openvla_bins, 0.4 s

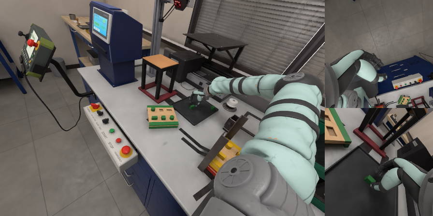R 191 -30 770, -14 74 65, -52 -62 59, 25, tips 12 21 104, 20 58 105, 5 58 105. L -560 128 -150, 24 -23 94, 26 -92 -29, 21, tips 13 -23 104, 21 -56 105, 6 -56 105. Base. Head -43 32. Camera 499, 15 -74 -65

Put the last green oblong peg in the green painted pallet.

127 138 137 128 128 128 43 128 132 128 128 122 128 128 122 128 128 128 128 128 128 128 65 128 128 128 128 128 128 128 128 128 128 128 128 128 128
